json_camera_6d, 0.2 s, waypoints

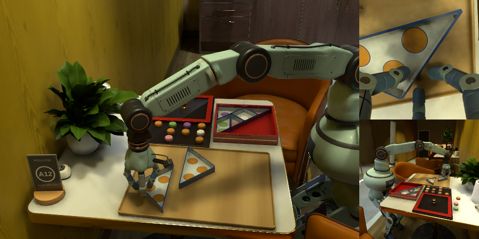R -111 206 1136, 3 86 51, -80 32 -51, 28, tips 0 -22 147, 19 11 147, -19 11 147. Base. Camera 1538, -2 -86 -50
{"arm": {"position": [-0.111, 0.206, 1.136], "rotation": [0.599, 0.392, -0.698, -0.800, 0.321, -0.506], "gripper": 0.028, "thumb": [0.000, -0.022, 0.147], "index": [0.019, 0.011, 0.147], "middle": [-0.019, 0.011, 0.147]}, "base": [0.000, 0.000, 0.000]}

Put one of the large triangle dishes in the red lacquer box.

{"arm": {"position": [-0.111, 0.216, 1.140], "rotation": [0.596, 0.393, -0.700, -0.803, 0.318, -0.504], "gripper": 0.028, "thumb": [0.000, -0.022, 0.146], "index": [0.020, 0.011, 0.147], "middle": [-0.020, 0.011, 0.147]}, "base": [0.000, 0.000, 0.000]}
